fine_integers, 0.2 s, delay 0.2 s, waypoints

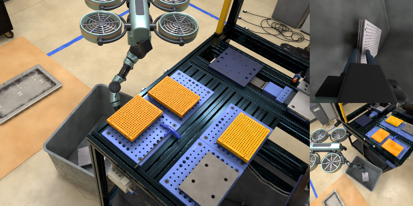R 507 -258 71, 21 -64 -74, 8 -75 66, 28. Camera 1616 -113 1966, -63 11 -77, 8 99 7
50727,-25773,7150,24134,1899,2184,2802

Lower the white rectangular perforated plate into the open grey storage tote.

50597,-24882,4743,24224,1911,2290,2402
